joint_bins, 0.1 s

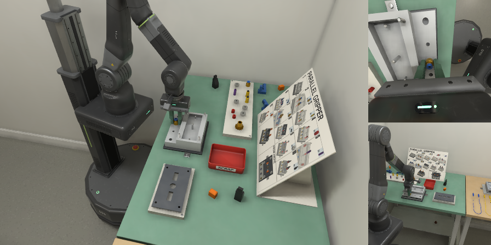R joints -3 23 115 1 42 -101, 387 -44 49, 0 1 -100, -97 -25 0, 20. Torso joints 430. Base. Camera 773 -735 774, -33 65 -68, 89 45 -1

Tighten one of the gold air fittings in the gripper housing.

128 128 128 128 127 160 1 128 128 128 128
